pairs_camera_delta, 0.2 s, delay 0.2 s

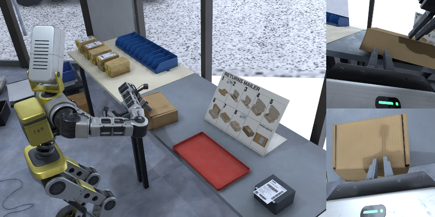R -83 -3 1871, 54 47 70, 54 45 -71, 16. L -194 25 1955, 83 -39 39, 54 45 -71, 16. Base. Camera 1948, -7 -82 -57

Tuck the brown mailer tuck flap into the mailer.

R: position x=+1 y=+5 z=+4 | L: position x=+23 y=+8 z=-36 rotation rx=+0.5 ry=+5.8 rz=+3.9 grip=+1
